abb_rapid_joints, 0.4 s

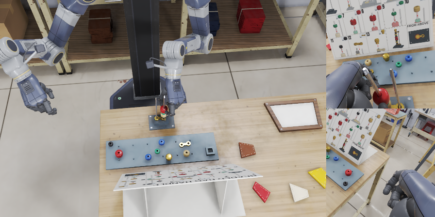R joints 60 45 -29 96 64 -104 -8, 460 -330 203, -9 33 -94, 96 26 0, 27, tips 16 18 107, 16 76 107, 6 44 74, -10 40 66, -21 39 59. L joints 38 10 -68 117 -8 -82 60, 443 54 88, 13 -36 -92, -94 -34 0, 13, tips 17 -27 107, 17 -66 108, 7 -45 64, -10 -42 57, -22 -41 52. Torso joints 561. Base. Camera 1102 -10 1101, -55 5 -83, 9 100 0
T_ROB_R: MoveAbsJ [59.9,44.6,-29.4,95.9,63.6,-104.5,-8.5], vmax, fine, tool0;
T_ROB_R: g_MoveTo 27.5;
T_ROB_R: Set_thumb [16.3,17.5,106.6];
T_ROB_R: Set_index [16.2,76.3,107.2];
T_ROB_R: Set_middle [6.4,43.6,74.5];
T_ROB_R: Set_ring [-9.6,39.9,66.1];
T_ROB_R: Set_little [-21.4,38.7,59.2];
T_ROB_L: MoveAbsJ [37.6,10.4,-68.4,117.2,-8.3,-82.4,59.9], vmax, fine, tool0;
T_ROB_L: g_MoveTo 13.4;
T_ROB_L: Set_thumb [17.3,-26.8,106.6];
T_ROB_L: Set_index [17.4,-65.8,107.8];
T_ROB_L: Set_middle [6.7,-44.5,64.2];
T_ROB_L: Set_ring [-10.3,-41.6,57.4];
T_ROB_L: Set_little [-21.6,-41.2,52.1];
Set_torso [561.3];
Set_base [0.0,0.0,0.0];

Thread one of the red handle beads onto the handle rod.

T_ROB_R: g_MoveTo 27.8;
T_ROB_R: Set_thumb [16.4,17.6,106.6];
T_ROB_R: Set_index [15.6,76.4,107.1];
T_ROB_R: Set_middle [6.5,43.3,73.7];
T_ROB_R: Set_ring [-9.7,39.9,65.6];
T_ROB_R: Set_little [-20.7,38.8,58.3];
T_ROB_L: MoveAbsJ [38.6,8.3,-68.8,116.8,-9.7,-80.8,58.9], vmax, fine, tool0;
T_ROB_L: g_MoveTo 18.3;
T_ROB_L: Set_thumb [16.3,-22.8,106.7];
T_ROB_L: Set_index [16.4,-69.7,107.9];
T_ROB_L: Set_middle [6.7,-44.6,64.2];
T_ROB_L: Set_ring [-10.3,-40.6,57.4];
T_ROB_L: Set_little [-21.3,-41.3,52.0];
